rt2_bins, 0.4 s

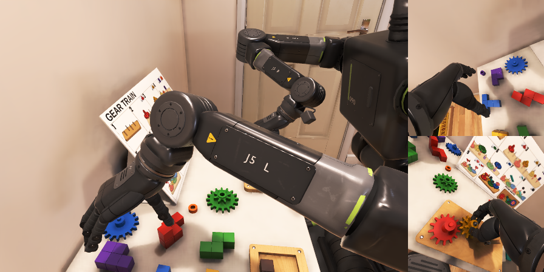R 357 22 810, 2 2 -100, 100 -3 2, 15, tips 15 32 124, 24 62 125, 6 62 125, -10 43 56, -22 42 51. L 618 377 904, 0 0 -100, -97 -25 0, 96, tips 15 12 123, 21 -106 124, 4 -106 125, -13 -107 122, -28 -104 102. Base. Camera 460 637 1235, 10 -86 -50, -99 -9 -4

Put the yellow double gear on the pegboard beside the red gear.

0 127 127 121 128 128 128 214 127 115 132 129 137 131 128 133 130 128 128 128 128 128 128 128 128 128 128 128 128 0 128 128 128 128 128 128 128 128 128 128 128 128 128 128 128 128 128 128
